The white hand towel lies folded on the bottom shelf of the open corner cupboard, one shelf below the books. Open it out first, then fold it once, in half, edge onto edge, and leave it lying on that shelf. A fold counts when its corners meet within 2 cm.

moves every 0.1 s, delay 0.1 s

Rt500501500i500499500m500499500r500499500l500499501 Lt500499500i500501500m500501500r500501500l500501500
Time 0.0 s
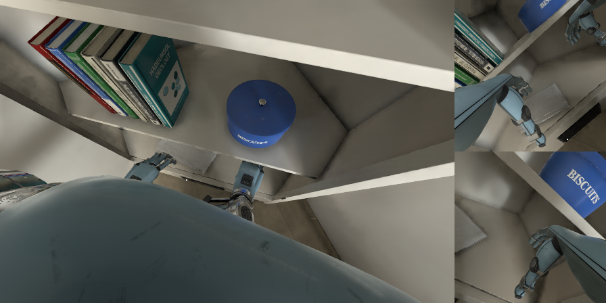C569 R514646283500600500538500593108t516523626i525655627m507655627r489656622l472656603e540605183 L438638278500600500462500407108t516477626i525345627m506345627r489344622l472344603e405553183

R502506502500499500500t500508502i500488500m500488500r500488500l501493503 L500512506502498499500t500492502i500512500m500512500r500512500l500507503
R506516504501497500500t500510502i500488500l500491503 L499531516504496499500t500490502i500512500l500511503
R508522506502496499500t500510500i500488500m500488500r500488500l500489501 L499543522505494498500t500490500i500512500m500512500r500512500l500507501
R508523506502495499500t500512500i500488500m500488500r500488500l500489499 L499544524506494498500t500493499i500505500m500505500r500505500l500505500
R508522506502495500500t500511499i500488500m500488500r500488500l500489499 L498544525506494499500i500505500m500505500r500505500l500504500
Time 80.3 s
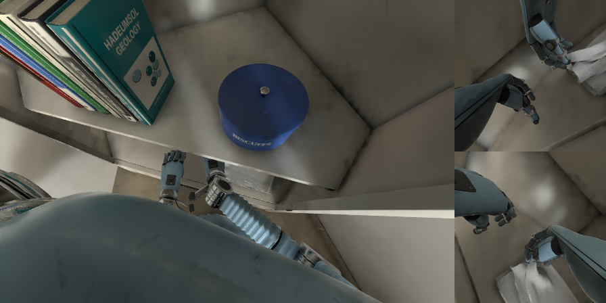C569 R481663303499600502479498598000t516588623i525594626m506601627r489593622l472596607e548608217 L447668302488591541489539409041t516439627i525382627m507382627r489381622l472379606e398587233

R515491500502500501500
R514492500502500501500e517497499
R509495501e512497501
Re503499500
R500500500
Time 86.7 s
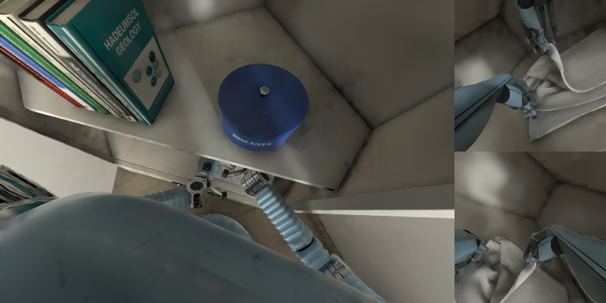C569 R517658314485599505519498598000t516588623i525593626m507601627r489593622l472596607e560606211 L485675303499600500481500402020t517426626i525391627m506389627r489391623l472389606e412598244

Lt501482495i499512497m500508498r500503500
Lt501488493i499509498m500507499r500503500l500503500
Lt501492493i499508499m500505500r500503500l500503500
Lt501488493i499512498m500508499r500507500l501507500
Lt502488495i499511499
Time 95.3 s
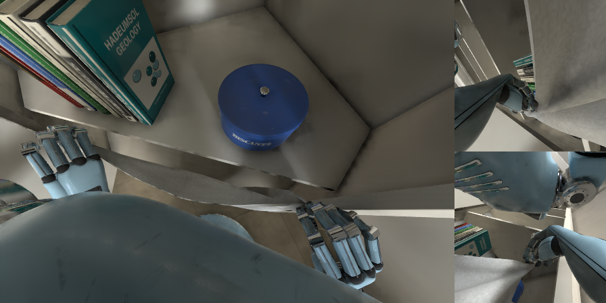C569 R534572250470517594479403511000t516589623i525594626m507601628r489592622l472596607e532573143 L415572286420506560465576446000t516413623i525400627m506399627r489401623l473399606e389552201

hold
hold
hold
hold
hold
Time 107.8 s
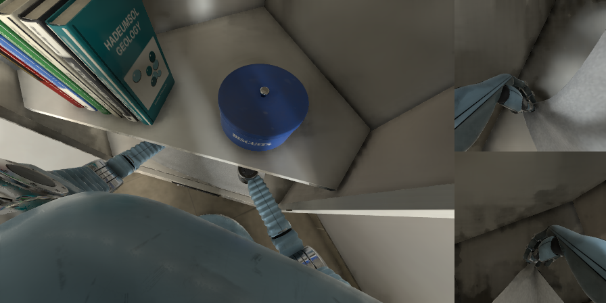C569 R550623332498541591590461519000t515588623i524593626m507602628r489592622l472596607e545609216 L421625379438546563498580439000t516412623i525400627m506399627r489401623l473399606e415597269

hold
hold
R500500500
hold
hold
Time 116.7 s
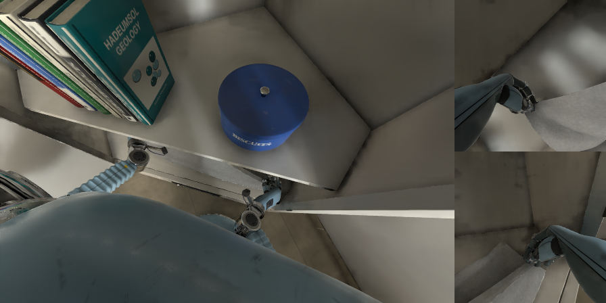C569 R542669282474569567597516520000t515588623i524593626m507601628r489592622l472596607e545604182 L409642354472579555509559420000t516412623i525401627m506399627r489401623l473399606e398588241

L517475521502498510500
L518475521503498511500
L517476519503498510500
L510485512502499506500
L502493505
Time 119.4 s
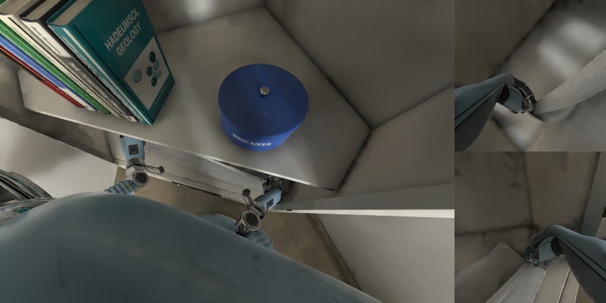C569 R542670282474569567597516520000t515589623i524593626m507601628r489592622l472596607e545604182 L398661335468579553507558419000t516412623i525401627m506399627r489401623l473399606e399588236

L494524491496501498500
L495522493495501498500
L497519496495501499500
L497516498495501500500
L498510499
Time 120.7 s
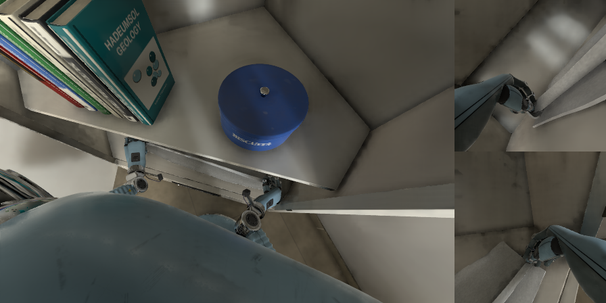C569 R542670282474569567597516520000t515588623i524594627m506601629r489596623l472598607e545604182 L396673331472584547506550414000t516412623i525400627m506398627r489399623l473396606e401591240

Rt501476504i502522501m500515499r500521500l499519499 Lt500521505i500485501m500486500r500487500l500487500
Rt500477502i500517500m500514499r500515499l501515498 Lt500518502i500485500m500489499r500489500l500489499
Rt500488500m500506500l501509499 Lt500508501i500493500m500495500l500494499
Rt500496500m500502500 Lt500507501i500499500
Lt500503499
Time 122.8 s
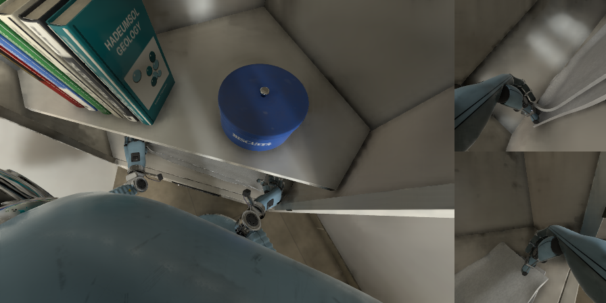C569 R542670282474569567597516520039t516561627i524617627m507617627r489617622l473620606e545604182 L396673331471584546506550414037t516438627i525384628m506384627r489383623l472381606e401591240

R496488498496486489500 L500499490499499499500
R496490498496486489500e518496496 L501499490499499499500
R496492497497486489500 L501497491499498499500
R496494497497486489500 L501496492499498498500
R495496496497486489500 L501495493498497497500
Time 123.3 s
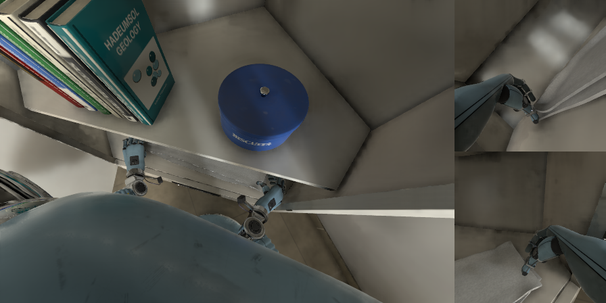C569 R540665280474580554589498545039t516561627i524617627m507617627r489617622l473620606e554601179 L396672326472585544510548413037t516438627i525384628m506384627r489383623l472381606e399589234

R495499496497487489500 L501493495497497496500
R495500495498487488500 L501490497497496495500
R495501495498487488500 L502488499496496494500
R495502494497487488500 L503488500496495494500
R496503494497487488500 L502487502496495494500
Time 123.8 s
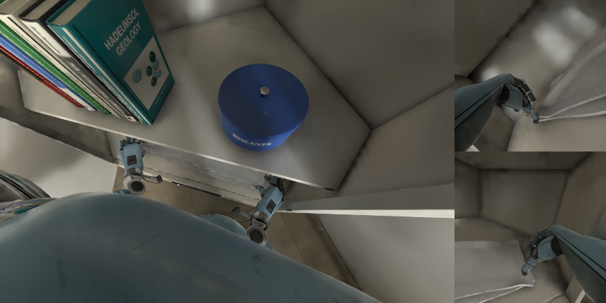C569 R537665278481588544573483567039t516561627i524617627m507617627r489617622l473620606e560599178 L397668323477590536521541411037t516438627i525384628m506384627r489383623l472381606e397585228

R497505494498488487500 L502488503497495495500
R498506495499488487500 L501490503497496496500
R498507494498488487500 L501492504498496497500
R499507494498489487500 L501492504498495498500
R499507494499489487500e510498505 L501492504498495498500
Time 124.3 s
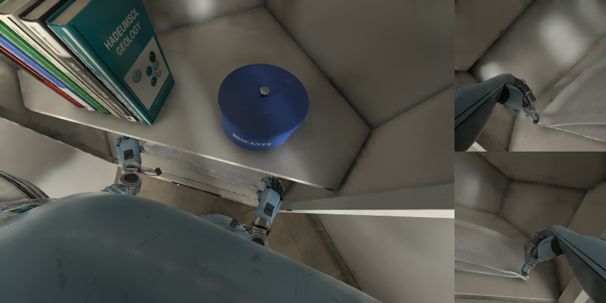C569 R536668274494593537549471582039t516561627i524617627m507617627r489617622l473620606e565598179 L398663325482594529532533411037t516438627i525384628m506384627r489383623l472381606e396583226

R499507494499490488500 L500493504498496498500
R499505496499494493500 L500496502
hold
hold
hold
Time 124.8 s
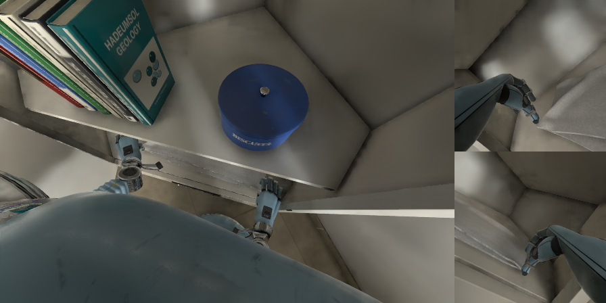C569 R536670272503594535535466587039t516561627i524617627m507617627r489617622l473620606e567598180 L398661326483595526537530412037t516438627i525384628m506384627r489383623l472381606e396583226

R502504501 L500501500502501501500
R504508503 L500502500504501503500
R505509504 L500503500505502504500
R505508504499499500500 L500504499504502504500
R504506505 L500504499504502503500
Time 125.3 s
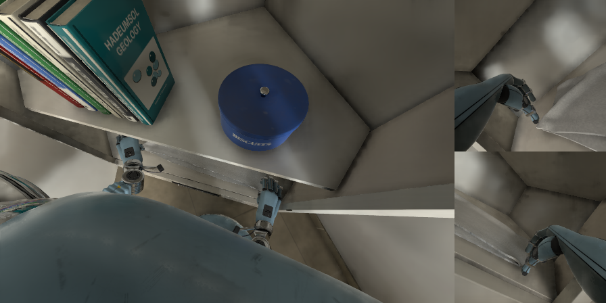C569 R538674273503594535535466587039t516561627i524617627m507617627r489617622l473620606e567598182 L398662326479593531533537413037t516438627i525384628m506384627r489383623l472381606e397584226

R504504506 L500503500504502503500
R503501506 L500504499504502503500
R504500506 L500504499505502504500
R504500507 L500503499505502504500
R504500507 L501504500504502503500
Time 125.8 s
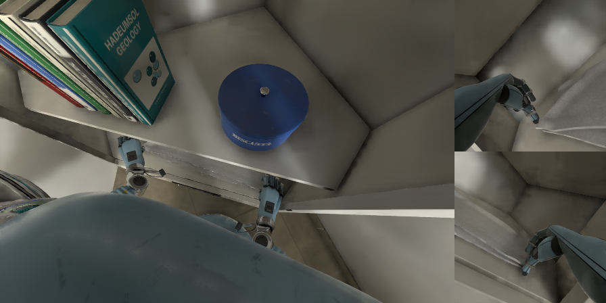C569 R541675277503594534534467588039t516561627i524617627m507617627r489617622l473620606e568599185 L398663326474587541526547416037t516438627i525384628m506384627r489383623l472381606e400588227

L500504500504501503500
L500503500504501503500
R499495497500501501500 L500502499502501502500
R498490495499501502500
R499488496497502503500
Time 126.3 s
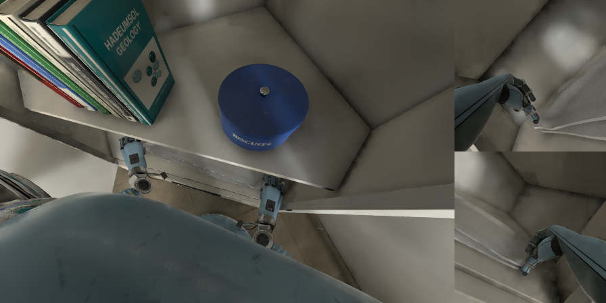C569 R541674277502594534535467588039t516561627i524617627m507617627r489617622l473620606e568599185 L398665326471584546523553418037t516438627i525384628m506384627r489383623l472381606e402589229

R501488499496503504500
R502487502495504505500e506496496
R502487503494504505500 L500499500
R503486504494504505500
R503487504495503505500
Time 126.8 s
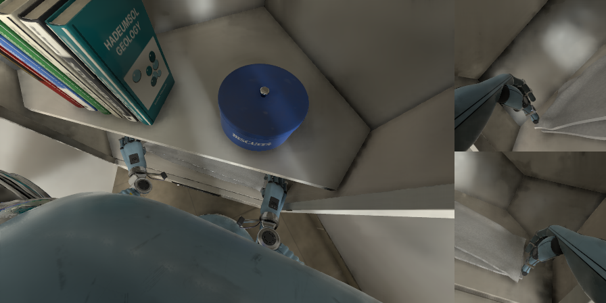C569 R541666277495597524544480588039t516561627i524617627m507617627r489617622l473620606e571596181 L398665326471584546523552418037t516438627i525384628m506384627r489383623l472381606e402589229

R501493502497502503500
R500498501499501501500
hold
hold
R495504495504498497500 L495503499498500503500
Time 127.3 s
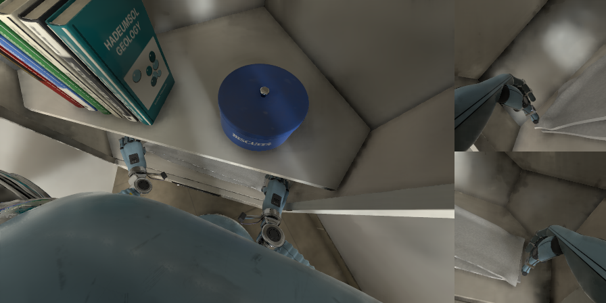C569 R541664278493597521546484587039t516561627i524617627m507617627r489617622l473620606e572596181 L398665326471584546523552418037t516438627i525384628m506384627r489383623l472381606e402589229

R489509491508495494500 L491507497496499505500
R487512490509494494500 L490509497495498506500
R488512492508494495500 L491509498495498506500
R490513493507495496500 L491510500495499505500
R492513495507496497500 L493510501496499504500
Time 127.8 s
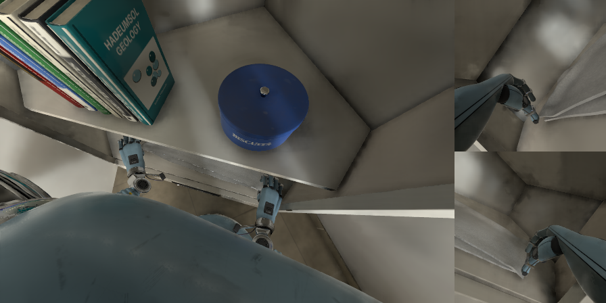C569 R536670274499594534536469588039t516561627i524617627m507617627r489618622l473620606e568597180 L393669325462584539520548415037t516438627i525384628m506384627r489383623l472381606e402590230

R494513497506496498500 L494511502496499504500
R496512498505497499500 L495511502496500504500
R498507499 L497507501498500503500
hold
L500499500
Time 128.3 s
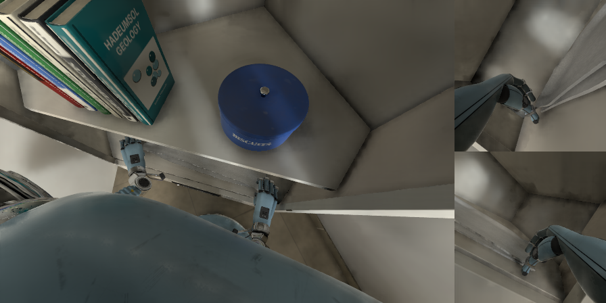C569 R534675273500591542530460586039t516561627i524617627m507617627r489618622l473620606e565600184 L390674325456584534517545412037t516438627i525384628m506384627r489383623l472381606e404592233

hold
hold
hold
R497494503499498499500 L501500504
R494488507498496499500 L503500507
R492487510498496499500 L504500509
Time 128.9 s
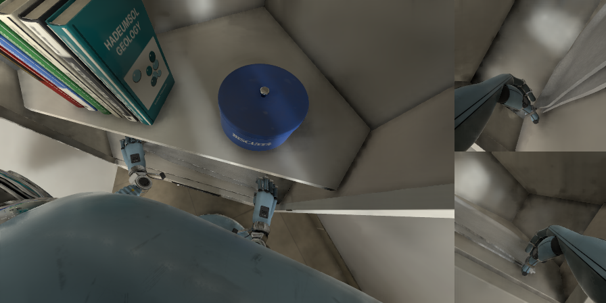C569 R533672275500592540528461588039t516561627i524617627m507617627r489618622l473620606e566599183 L390674327456583534517545412037t516438627i525384628m506384627r489383623l472381606e405593234

R490489513498498499500 L503500508
R485492520499499499500 L503500508499500500500
R481494525500499499500 L504499508498501501500
R481498527e487511519 L505499508496502503500
R482501526e487510521 L504499507495503504500
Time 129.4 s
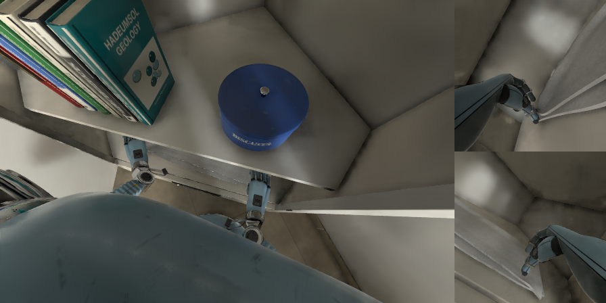C569 R525669286500592539525463589039t516561627i524617627m507617627r489618622l473620606e561603189 L392674331455584531515542410037t516438627i525384628m506384627r489383623l472381606e405594237

R486503519 L504498507494503506500
R491505511 L504498506492504507500
R495507506 L505499505491505507500
R497507503 L504499504491506508500
R499508501 L505500504491507508500
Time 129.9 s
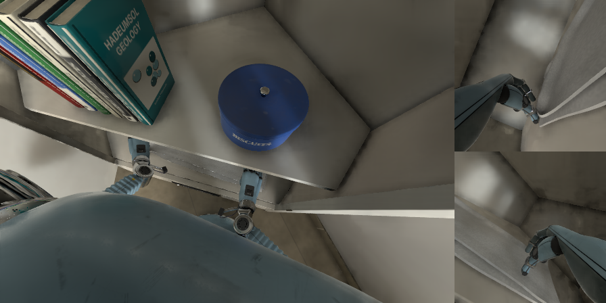C569 R520672292501592539525462589039t516561627i524617627m507617627r489618622l473620606e556606195 L394673334446581523503529404037t516438627i525384628m506384627r489383623l472381606e403592237

R499508501 L504500504491507508500
hold
L501500500498501501500
R500501499
L500499500
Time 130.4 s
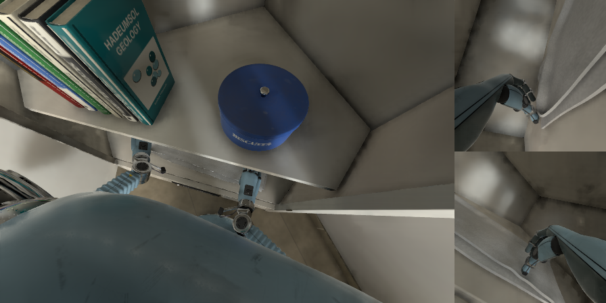C569 R520674293500592539525462589038t516562627i524617627m507617627r489618622l473620606e556606196 L395673335442579520495520402037t516438627i525384628m506384627r489383623l472381606e402591238

Rt500499500
hold
Lt500497499i500503500m500503500r500504500l500503500
L500501499t500496500m500502500r500506500l500506500
L499501498t500497499i500504500m500504500r500504500l500504500
Rt501498500 L499501497t500499500i500501500m500501500r500505500l500505500
L499501497t500492498i500506499m500505499r500506500l500506500
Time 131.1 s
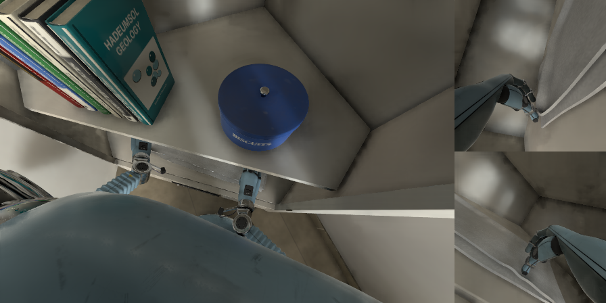C569 R520674293500592539525463589038t516562627i524617627m507617627r489618622l473620606e555606196 L395673335442579520495521402030t516435627i525388628m506388627r489388623l472386606e401591238

L499502497t500497500i500505500m500505500r500504500l500504500
L499502497t500496501i500505500m500505500r500504500l500504500
L499502496t500497500i500505500m500505500
Rt500498500 L499502497t500496500i500505500m500505500r500505500l500505500
L499501497i500505500m500505500r500505500l500504500
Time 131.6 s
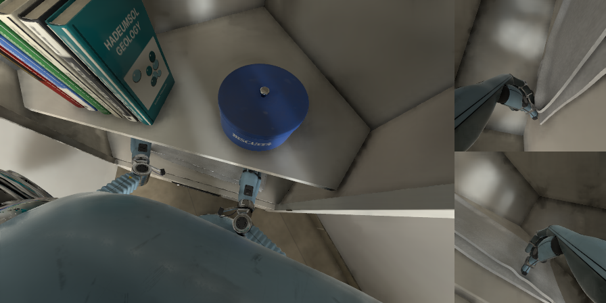C569 R520674293500592539525463589039t517561627i524617627m507617627r489618622l473620606e556606196 L395674333442579520495521402018t516429627i525394627m506394627r489395623l472392606e402591237

L499501497i500505500m500505500r500505500l500505500
L499502497i500505500m500505500r500505500l500505500
L499502497t500500499i500505500m500505500r500505500l500505500
Rt499498500 Lt500495499i500505500m500504500r500505500l500505500
Lt500494499i500505500m500504500r500505500l500505500
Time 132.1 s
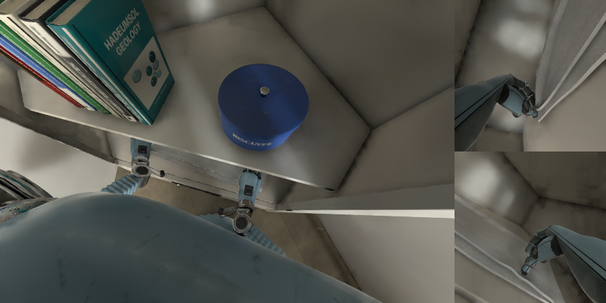C569 R520674293500592539525463589039t517561627i524617627m507617627r489618622l473620606e556606196 L394675331442579520495521402007t516426627i525402627m506402627r489403623l472400606e402591237

Li500505500m500504500r500505500l500505500
Lt500499500i499500500m500505500r500504500l501504500
Li499500500
Lt500505501m500505500
Lt500499500i500503499m500501499
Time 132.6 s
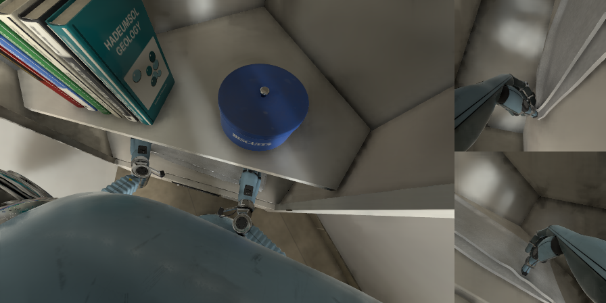C569 R520674293500592539525463589039t516561627i524617627m507617627r489618622l473620606e555606196 L394675331442579520495521402005t516426627i525403628m506407628r489409623l473407606e402591237

Lt501490496i499509497m500503498
Lt502481490i498513495m500505497
Lt502475489i497518495m499511497
Lm499510498
Rt500499500 Li495514496
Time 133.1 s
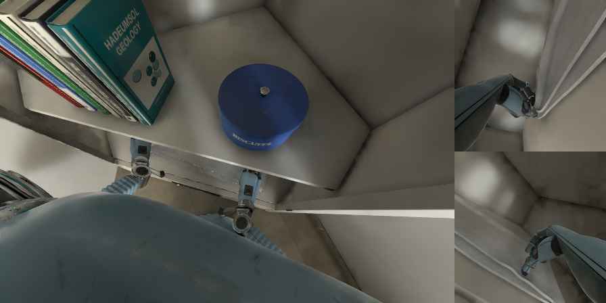C569 R520674293500592539525463589039t516561627i524617627m507617627r489618622l473620606e555606196 L394675331442579520495521402000t516425627i528409626m505409626r489409623l473407606e402591237

Li493512496
Li494513495
Li496515495
Li495514495
L503495503501501501500
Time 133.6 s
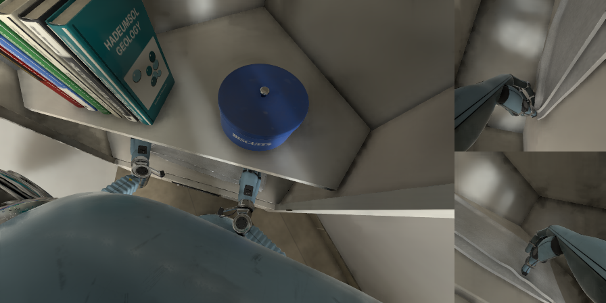C569 R520674293500592539525463589039t516561627i524617627m507617627r489618622l473620606e555606196 L394675331442579520495521402000t515424627i525408627m506409627r489409623l473407606e402591237

L510483510502501501500
L516473515503501500500
L519470517503502500500
L520470518502502501500
L520471519502502500500
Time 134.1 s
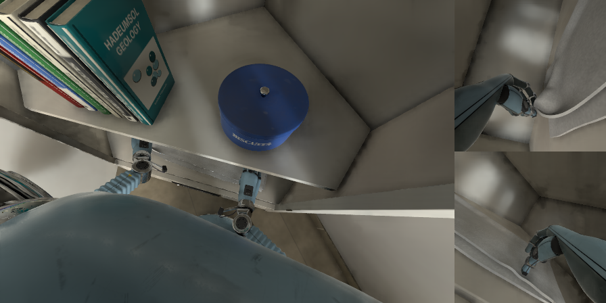C569 R520674293500592539525463589039t516561627i524617627m507617627r489618622l473620606e555606196 L401664338442578524492524403000t515424627i526408627m506409627r489409623l473407606e400590236

L521473519503503500500
L521474520503503500500
L522474520503502500500
L522473520503503501500
L524472521504503504500e501502516
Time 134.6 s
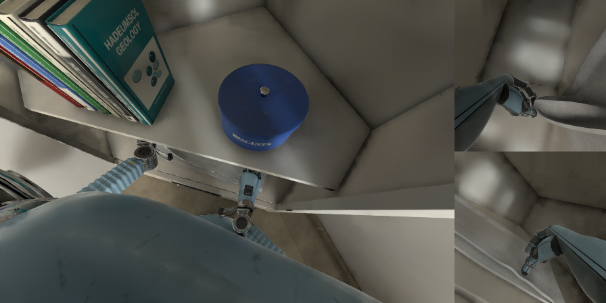C569 R520674293500592539525463589039t516561627i524617627m507617627r489618622l473620606e555606196 L413649349443576530488529405000t515424627i526408627m506409627r489409623l473407606e400590241

L527471523506503507500
L529470524507504511500
L530469525508504513500
L526473522508503512500
L514485512
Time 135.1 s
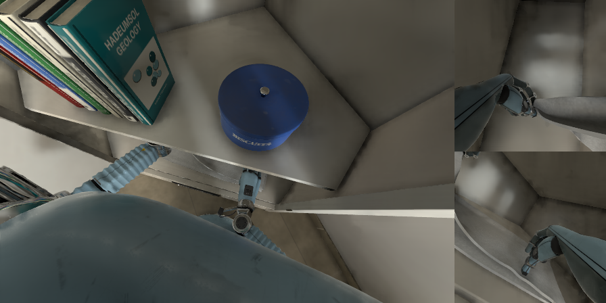C569 R520674293500592539525463589039t516561627i524617627m507617627r489618622l473620606e555606196 L428632362433561543476537410000t515424627i526407627m506409627r489409623l473407606e406595252

Rt500499500
hold
hold
hold
hold
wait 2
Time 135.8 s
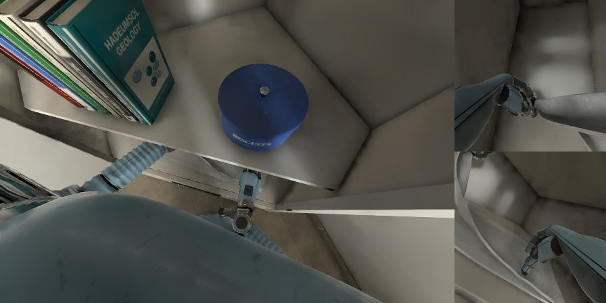C569 R520674293500592538525463589039t516561627i524617627m507617627r489618622l473620606e555606196 L430630364432558544474538411000t515424627i526407627m506409627r489409623l473407606e406595252

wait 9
L487506496499500498500
L475513491497499496500
L471516488497499495500e485489489
L473516488497498495500e487490490
L476517487497498495500
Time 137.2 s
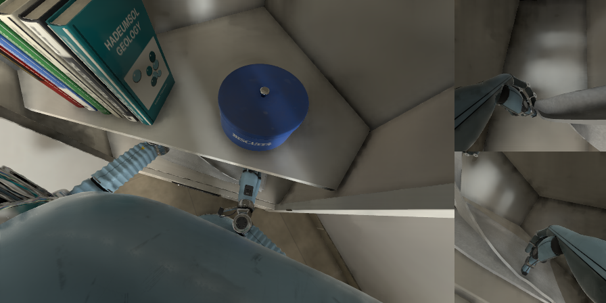C569 R520674293500592538525463589039t516561627i524617627m507617627r489618622l473620606e555606196 L422635361434563542477536410000t515424627i526407627m506409627r489409623l473407606e402592249

L478517486498497495500
L480518485498497496500
L482520484498497496500
L483522483498496496500
L483523482497496496500
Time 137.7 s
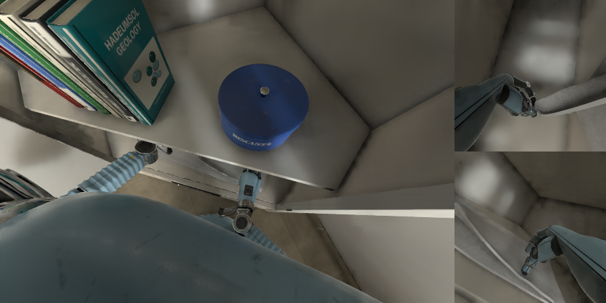C569 R520674293500592538525463589039t516561627i524617627m507617627r489618622l473620606e555606196 L410645353438570536485534407000t515424627i526407627m506409627r489409623l473407606e399590243

Rt500498500 L483523481497497497500
L484522481497497497500e498498492
L486522481497497497500e498498494
L487521483497498497500e500499494
L489519485497498497500e501500495
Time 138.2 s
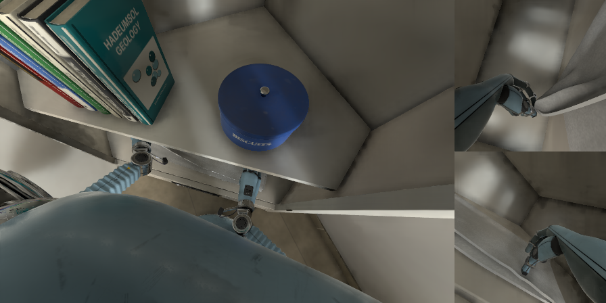C569 R520674293500592538525463589039t516561627i524617627m507617627r489618622l473620606e556606196 L400659342441576528493529405000t515424627i526408627m506409627r489409623l473407606e399589237

L491518486497498498500
L492517487498499499500
L493516488498499499500
L494514490498499499500
L495514491498499499500
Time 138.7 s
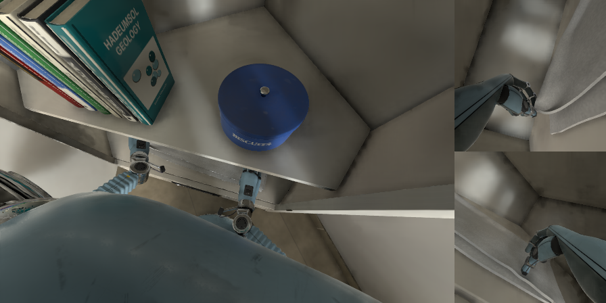C569 R520674293500592538525463589039t516561627i524617627m507617627r489618622l473620606e556606196 L396669334443579523496525403000t515424627i526408627m506409627r489409623l473407606e401590236

L495514491498499499500
L495513491
L497507494
L499502498
hold
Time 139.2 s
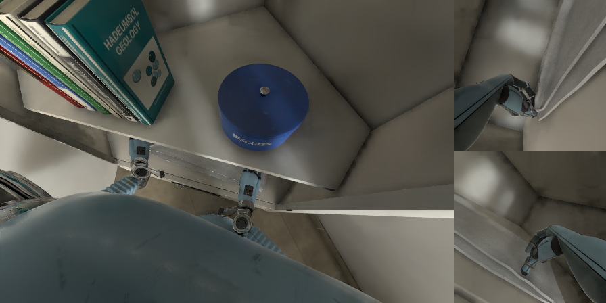C569 R520674293500592538525463589039t516561627i524617627m507617627r489618622l473620606e556606196 L394675330444580521497523403000t515424627i526408627m506409627r489409623l473407606e402591235

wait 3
Rt499499499 L500500500t503480491i496512495m500507497r500499500l499499500
Lt502490495i498502498m501498499r500493500l499493501
Lt502501499i500490500m501488500r500486500l500489501
Rt499497500 Lt502505500i501487501m500486501r500485500l500487500
Rt500496500 Lt502506501i500488501m500487501l500490499
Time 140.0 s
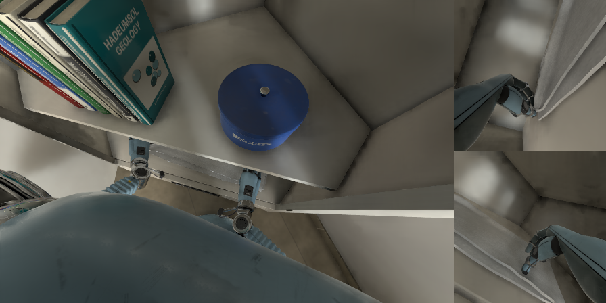C569 R520674292500592538525463589037t516563627i524617627m507617627r489618622l473620606e555606196 L394675330444580521497523403003t515423626i525404627m507404627r489402623l472400607e402591235

Rt500496500 Lm500494500l500494499
Rt500496500 Lt500502500i500499500m500499500
hold
Lm500501500
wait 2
L500498497501499499500t499502502i500496500m500495500r500495500l500495500
L499496494501499498500t499506501i500495500
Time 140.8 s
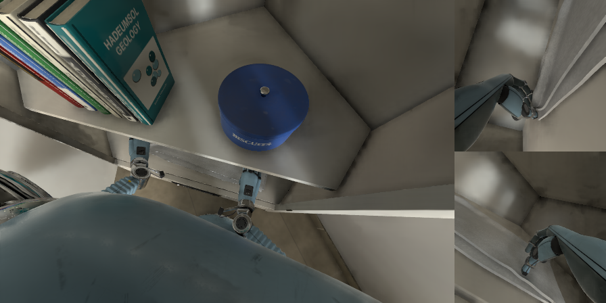C569 R520674293500592539525463589039t516561627i524617627m507617627r489618622l473620606e555606196 L394675330444580521497523403019t517429626i525393628m507393628r489392623l472390606e402591235

L499495493501499497500t499511501i500493500m500493500r500493500l500493500
L499495493502498496500t500507500i500497500m500498500r500498500l500498500
L500495493503497495500t501503500i500496500m500496500r500496500l500496500
L500493493503497495500
L501492494503496494500
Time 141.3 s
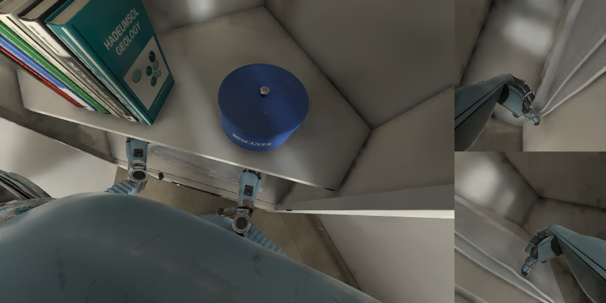C569 R520674293500592539525463589039t516561627i524617627m507617627r489618622l473620606e556606196 L394672327449583521503527404037t516440629i525386628m507386628r489385623l472382606e401589230

L502492495503496492500t500499499
L502491496503495491500
L502489499503495490500
L502488500503495490500
L503487501503495490500
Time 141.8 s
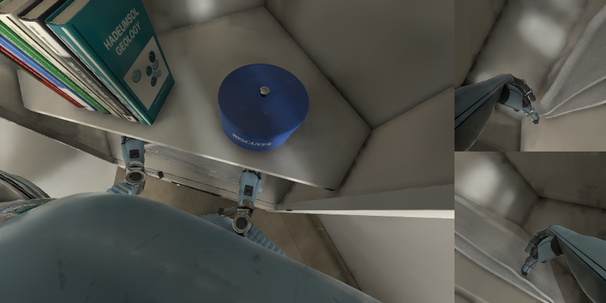C569 R520674293500592539525463589039t516561627i524617627m507617627r489618622l473620606e556606196 L395668325460589522515530406037t516438627i525385628m507384627r489384623l472381606e400587226

L503487502503495489500
L502487501502495489500
L503487501502495489500
Rt500497500 L502488501503496490500e496494497
L501493501502497494500
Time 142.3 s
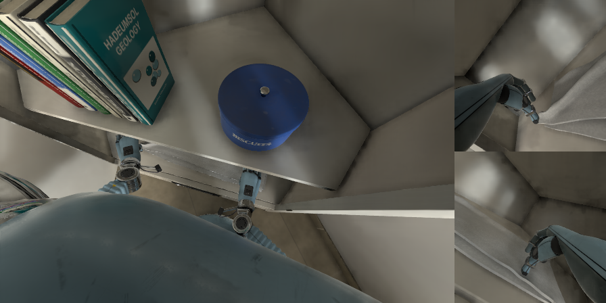C569 R520674293500592539525463589039t516561627i524617627m507617627r489618622l473620606e555606196 L397660325479595523532529410037t516438627i525385628m507384627r489383623l472381606e398583222

hold
hold
hold
Rt500498500 L501504499504501503500
L501508499508502507500
